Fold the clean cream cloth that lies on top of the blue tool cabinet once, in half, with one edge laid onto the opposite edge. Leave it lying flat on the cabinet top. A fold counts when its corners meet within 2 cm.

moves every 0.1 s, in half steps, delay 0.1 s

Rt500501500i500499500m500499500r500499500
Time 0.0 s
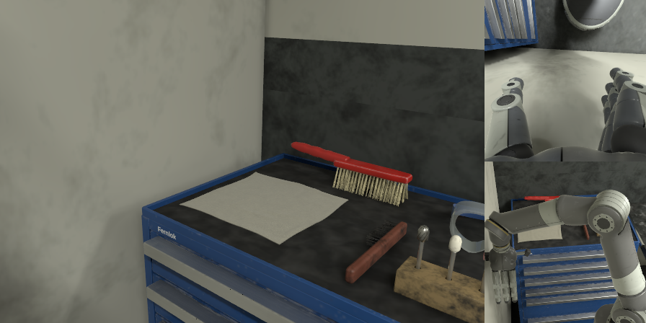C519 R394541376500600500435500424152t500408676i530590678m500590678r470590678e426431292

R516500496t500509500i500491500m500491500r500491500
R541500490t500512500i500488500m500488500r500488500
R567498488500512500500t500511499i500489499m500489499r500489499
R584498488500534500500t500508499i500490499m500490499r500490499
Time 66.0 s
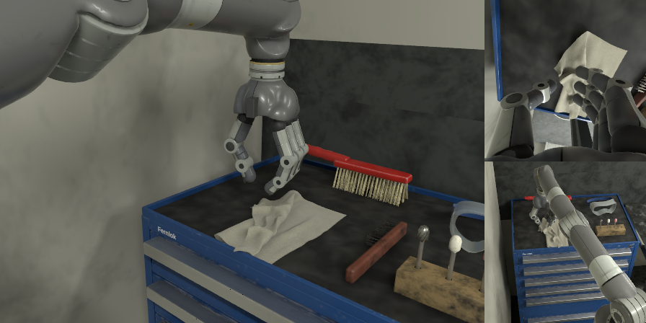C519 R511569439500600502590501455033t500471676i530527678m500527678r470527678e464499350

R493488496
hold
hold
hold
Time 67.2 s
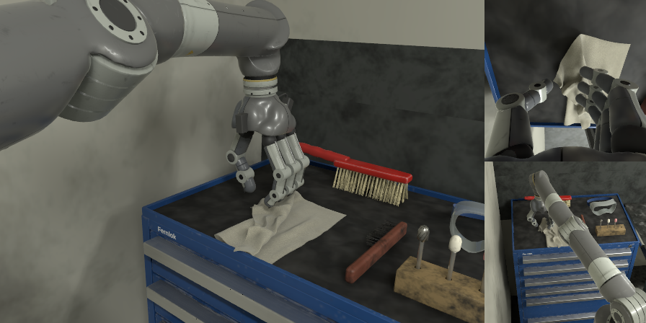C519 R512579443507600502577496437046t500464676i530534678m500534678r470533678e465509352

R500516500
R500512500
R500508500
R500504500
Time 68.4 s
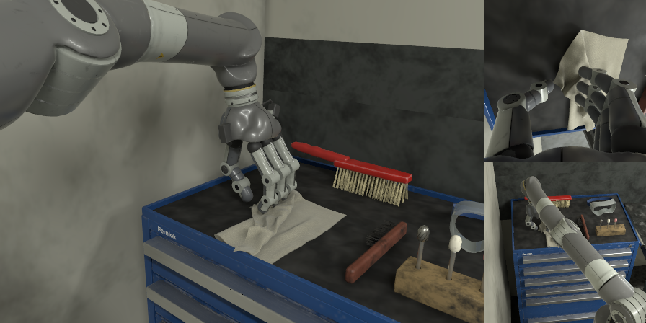C519 R509581442521598496574482435042t500467676i530532678m500532678r470531678e456508354

R492508497499502504500t500505500i500494500m500495500r500495500
R499510499504502513500t500505500i500495500m500495500r500495500
R504508499506500517500t500505500i500495500m500495500r500495500
R501504499506500517500t500505500i500495500m500495500r500495500
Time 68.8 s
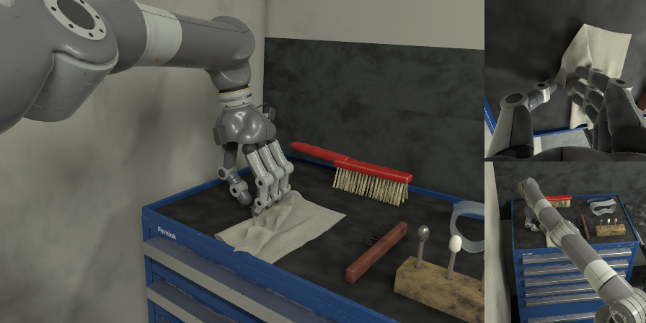C519 R508583442519598494574482435030t500472676i530525678m500526678r470525678e456509354

R500504500504500513500t500504500i500495500m500495500r500495500
R499502501504500510500t500504500i500494500m500495500r500495500
R497502503504500507500t500504500i500495500m500495500r500495500
R497502503504500507500t500504500m500496500
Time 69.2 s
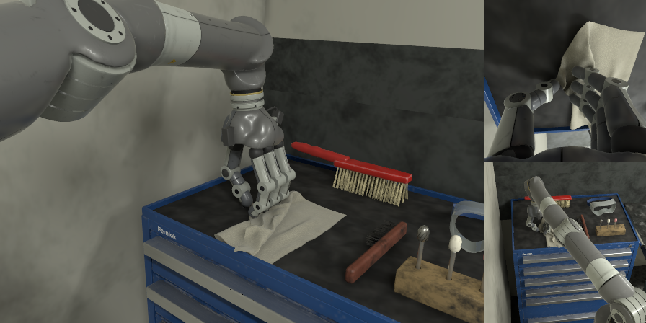C519 R508584442509600498575492435019t500477675i530519678m500520678r470519678e460509353

Rt500502500m500499500
Rt500505498i500496499m500497499r500497499
Rt500509497i500494498m500495498r500495498
hold
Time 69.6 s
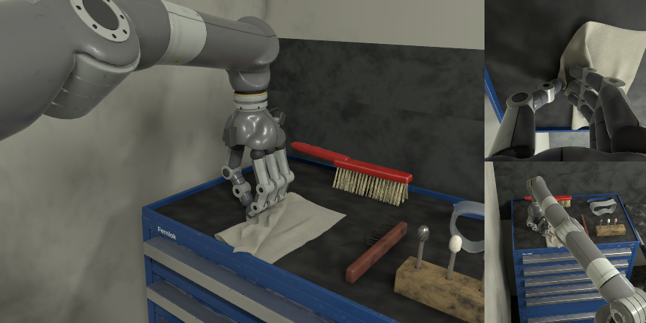C519 R507584442506600500575495435012t500481675i530516678m500517678r470516678e461509353

Rr500496499
Rt500504499i500498500m500498500
R496500501i500498500m500498500r500498500
Rr500498500
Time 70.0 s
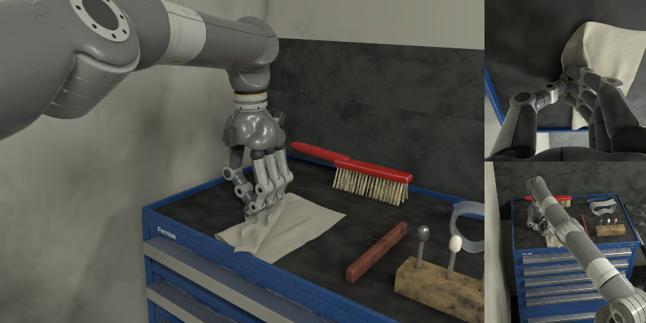C519 R507584442506600500575495435000t500489673i530511676m500512676r470511676e461509353

R497500503t500502500i500498500m500497500
Rr500498500
R499500501t500503500i500498500
R497498500501500501500t500504499m500496499r500498500
